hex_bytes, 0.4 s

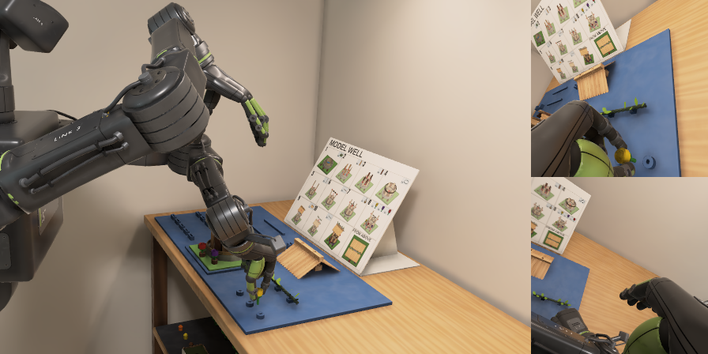R -60 209 1032, 0 100 0, 99 0 15, 96, tips 15 -12 123, 21 106 124, 4 106 125, -13 107 122, -28 104 102. L 9 537 1068, -3 100 8, -55 5 -83, 6, tips 15 -30 124, 16 -59 125, 7 -44 67, -10 -41 59, -21 -40 54. Base. Camera 601, 1 26 96, 100 -4 0

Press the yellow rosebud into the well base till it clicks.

8008008008008008000008008008008008008008008008008008008008008008005EB728802800800800FFF800800800800800800800800800800800800800800800800800800
